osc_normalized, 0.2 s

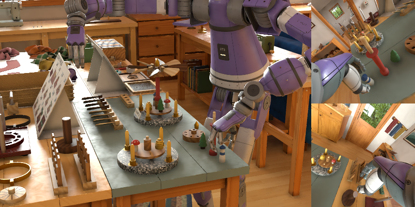R 597 -255 328, 0 0 -100, 71 70 0, 27, tips 15 26 125, 23 68 125, 6 68 125, -10 40 66. L 381 232 58, 0 0 -100, -86 51 0, 42, tips 15 -19 124, 24 -75 125, 6 -76 125, -10 -41 66. Base. Camera 1581 1000 701, -70 -63 -32, -67 75 -2

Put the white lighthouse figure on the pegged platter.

[0.000, 0.000, 0.000, 0.000, 0.000, 0.000, 0.43, 0.000, 0.000, 0.000, 0.000, 0.000, 0.000, 0.000, 0.000, 0.000, 0.000, 0.000, 0.000, -0.005, -0.006, -0.105, 0.000, 0.000, 0.000, 0.13, 0.001, 0.008, 0.000, -0.006, -0.002, 0.000, 0.000, 0.008, 0.000, 0.000, 0.000, 0.000, 0.000, 0.000, 0.000]
